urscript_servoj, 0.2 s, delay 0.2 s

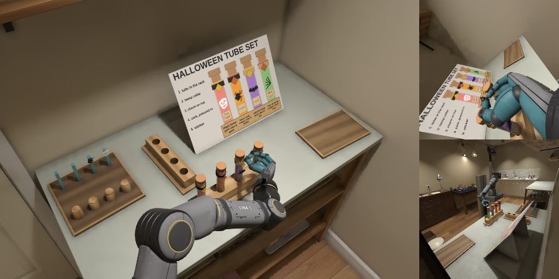R joints 39 58 -45 88 -37 -63 160, 395 -534 182, 100 1 0, 1 -94 -33, 3, tips 15 26 90, 15 48 91, 5 37 58. Torso joints 593. Base. Camera -68 -58 960, 55 -39 -74, -58 -82 0
servoj([0.6851, 1.0180, -0.7769, 1.5444, -0.6371, -1.1007, 2.7982])
rq_move(244)
set_thumb([0.015, 0.026, 0.090])
set_index([0.015, 0.048, 0.091])
set_middle([0.005, 0.037, 0.058])
set_torso([0.593])
set_base([0.000, 0.000, 0.0000])

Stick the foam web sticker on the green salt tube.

servoj([0.8385, 1.2151, -0.7274, 1.3124, -0.6052, -1.1142, 2.8070])
rq_move(255)
set_thumb([0.015, 0.029, 0.089])
set_index([0.016, 0.045, 0.090])
set_base([0.000, 0.000, -0.0001])
